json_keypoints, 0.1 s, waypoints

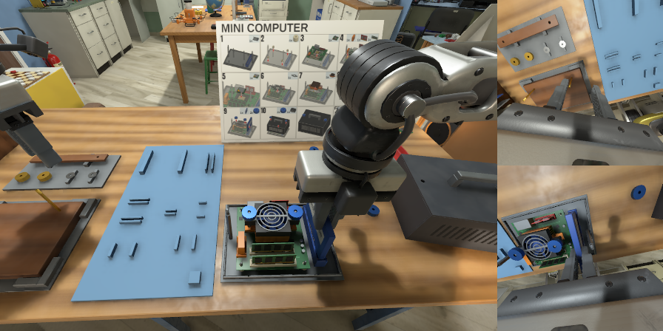R 280 -141 83, -4 0 -100, -8 -100 0, 9. L 409 300 147, 0 0 -100, -57 -82 0, 44. Base. Head -6 45. Camera 121 -8 371, 71 -7 -70, -10 -100 0
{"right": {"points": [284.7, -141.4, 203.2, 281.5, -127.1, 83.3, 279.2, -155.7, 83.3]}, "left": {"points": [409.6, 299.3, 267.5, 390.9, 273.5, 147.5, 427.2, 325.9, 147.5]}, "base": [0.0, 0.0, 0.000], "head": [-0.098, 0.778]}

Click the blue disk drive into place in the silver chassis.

{"right": {"points": [282.4, -141.3, 199.7, 280.0, -131.1, 79.8, 278.4, -151.5, 79.8]}, "left": {"points": [409.9, 299.1, 266.8, 391.0, 272.9, 146.9, 427.5, 325.2, 146.8]}, "base": [0.1, 0.0, 0.000], "head": [-0.102, 0.778]}
